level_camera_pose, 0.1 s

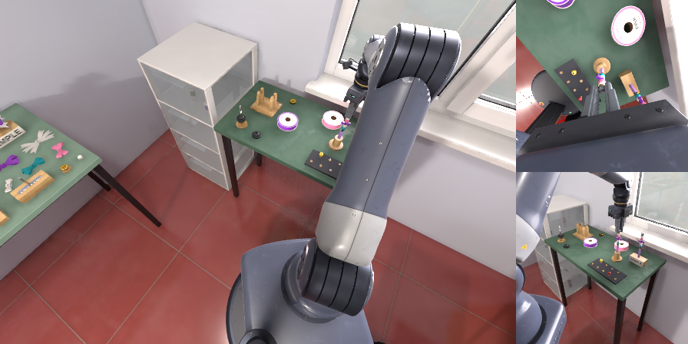R 326 574 605, 0 100 0, 69 0 73, 13. Base. Camera 755, 0 85 53, 100 0 0
R581644401500600500569500573013 B500500500

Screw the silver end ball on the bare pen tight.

R581643401500600500595500531000
